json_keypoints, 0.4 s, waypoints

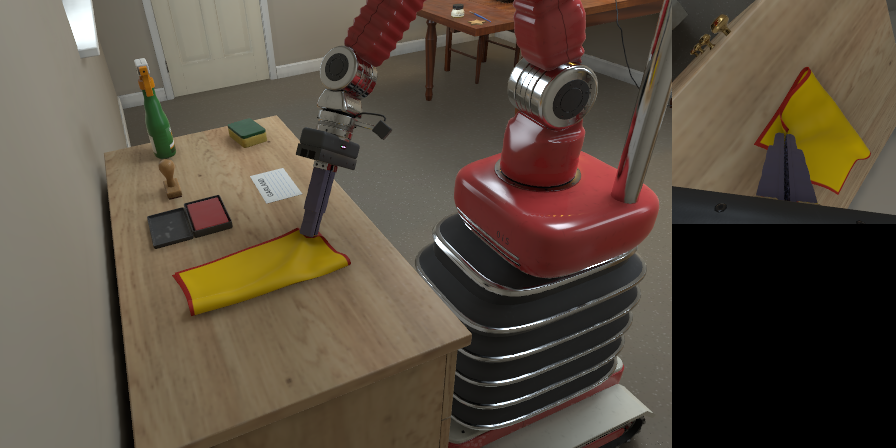R 552 38 884, 46 31 -83, 68 48 55, 2. Camera 769 758 1399, -29 -78 -56, -92 39 -6
{"arm": {"points": [497.0, 1.3, 984.3, 544.3, 33.1, 878.1, 559.3, 43.6, 890.2]}}

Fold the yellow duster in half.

{"arm": {"points": [516.6, 12.2, 997.7, 535.6, 25.6, 877.3, 572.1, 53.8, 896.6]}}
